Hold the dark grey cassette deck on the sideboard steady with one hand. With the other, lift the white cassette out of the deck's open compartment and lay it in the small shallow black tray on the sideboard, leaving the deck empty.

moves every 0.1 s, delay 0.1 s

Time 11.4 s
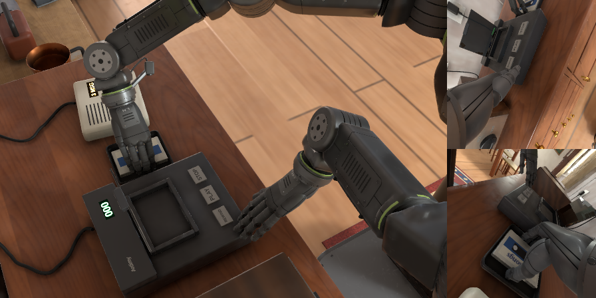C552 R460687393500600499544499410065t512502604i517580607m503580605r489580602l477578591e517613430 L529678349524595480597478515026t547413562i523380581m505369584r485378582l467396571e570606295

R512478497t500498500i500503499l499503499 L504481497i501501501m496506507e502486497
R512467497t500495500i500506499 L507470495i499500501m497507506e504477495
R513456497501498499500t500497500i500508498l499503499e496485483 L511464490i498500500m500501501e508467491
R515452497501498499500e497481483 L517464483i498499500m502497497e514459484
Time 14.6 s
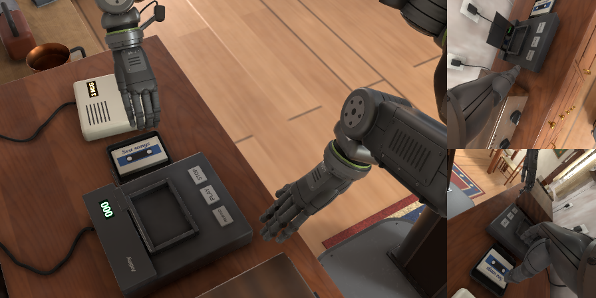C552 R464656395490599495544500410071t512498604i517581605m503581605r489581602l476582589e526595449 L537659339527594480596476515023t547413562i522379581m504375591r485378582l467396571e579580288

hold
hold
hold
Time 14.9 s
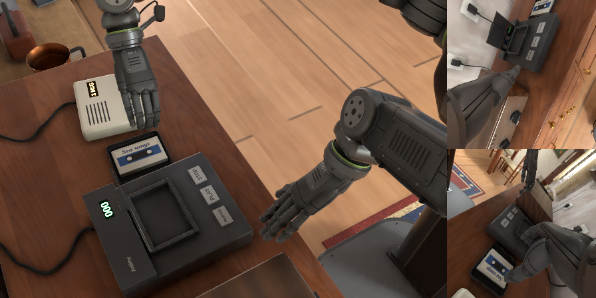C552 R464656395490599495544500410071t512498604i517581605m503581605r489581602l476582589e526595449 L537659339527594480596476515024t547413562i522379581m504374589r485378582l467396571e579580288

hold
hold
hold
hold
hold
Lm500501500
Lm500497496
hold
hold
Lm500497496
hold
Lm500501500
Lm500497497
hold
hold
Lm500500499
Lm500500499
Lm500500499
Lm500501500
Lm500497496
hold
hold
hold
hold
hold
hold
hold
Lm500501500
Lm500497496
hold
hold
Lm500497496
hold
Lm500501500
Lm500497497
hold
hold
Lm500500499
Lm500500499
Lm500500499
Lm500501500
Lm500497496
hold
hold
hold
hold
hold
hold
hold
hold
Lm500501500
Lm500497496
hold
hold
Lm500497496
hold
Lm500501500
Lm500497497
hold
hold
Lm500500499
Lm500500499
Lm500500499
Lm500501500
Lm500497496
hold
hold
hold
hold
hold
hold
hold
hold
Lm500501500
Lm500497496
hold
hold
Lm500497496
hold
Lm500501500
Lm500497497
hold
hold
Lm500500499
Lm500500499
Lm500500499
Lm500501500
Lm500497496
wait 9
Lm500501500
Lm500497496
hold
hold
Lm500497496
hold
Lm500501500
Lm500497497
hold
hold
Lm500500499
Lm500500499
Lm500500499
Lm500501500
Lm500497496
hold
hold
hold
hold
hold
hold
hold
Lm500501500
Lm500497496
hold
hold
Lm500497496
hold
Lm500501500
Lm500497497
hold
hold
Lm500500499
Lm500500499
Lm500500499
Lm500501500
Lm500497496
done
